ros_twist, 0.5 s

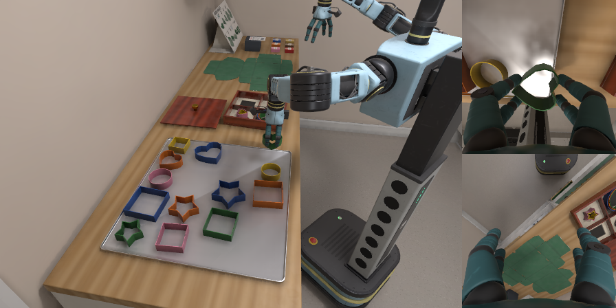R 540 -180 1161, 0 0 -100, 0 100 0, 112, tips 19 -66 131, 19 66 131, -19 66 131, -19 -66 131. L 300 350 941, 0 0 -100, 68 -73 0, 52, tips 19 34 131, 19 -34 131, -19 -34 131, -19 34 131. Base. Camera -300 1040 1589, 61 -49 -63, -63 -77 0

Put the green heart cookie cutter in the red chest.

right_twist: {linear: {x: 0.000, y: 0.000, z: 0.000}, angular: {x: 0.00, y: 0.00, z: 0.00}}
right_gripper: {position: 0.112}
right_thumb: {thumb_x: 0.000, thumb_y: 0.000, thumb_z: 0.000}
right_index: {index_x: 0.000, index_y: 0.000, index_z: 0.000}
right_middle: {middle_x: 0.000, middle_y: 0.000, middle_z: 0.000}
right_ring: {ring_x: 0.000, ring_y: 0.000, ring_z: 0.000}
left_twist: {linear: {x: 0.130, y: -0.042, z: 0.000}, angular: {x: -0.01, y: -0.01, z: 0.66}}
left_gripper: {position: 0.037}
left_thumb: {thumb_x: 0.000, thumb_y: 0.000, thumb_z: 0.000}
left_index: {index_x: 0.000, index_y: 0.000, index_z: 0.000}
left_middle: {middle_x: 0.000, middle_y: 0.000, middle_z: 0.000}
left_ring: {ring_x: 0.000, ring_y: -0.005, ring_z: 0.000}
cmd_vel: {linear: {x: 0.000, y: 0.000}, angular: {z: 0.000}}
